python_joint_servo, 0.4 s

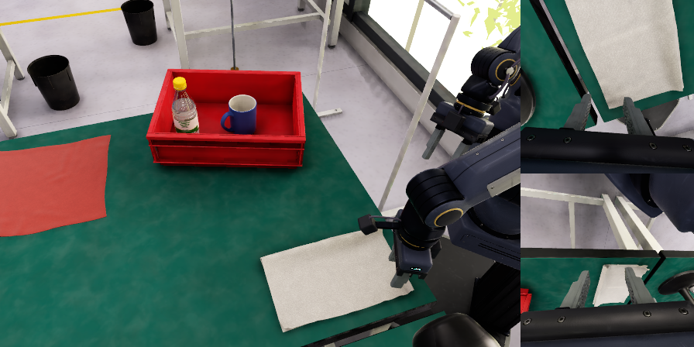R joints -96 34 -41 117 -141 -32 -30, 237 174 150, 12 46 -88, -86 49 15, 50. L joints 82 -2 35 116 164 -52 -21, 250 461 105, 0 0 -100, 31 -95 0, 45. Torso joints 477. Camera 323 910 791, 30 -60 -75, -89 -46 1
right.servo_j([-1.679, 0.596, -0.712, 2.034, -2.463, -0.550, -0.516])
right.gripper.move(0.050)
left.servo_j([1.427, -0.040, 0.604, 2.020, 2.867, -0.912, -0.360])
left.gripper.move(0.045)
torso.move(0.477)

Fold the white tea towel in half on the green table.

right.servo_j([-1.679, 0.596, -0.711, 2.035, -2.462, -0.548, -0.518])
left.servo_j([1.064, -0.095, 0.230, 2.095, 2.868, -0.892, -0.328])
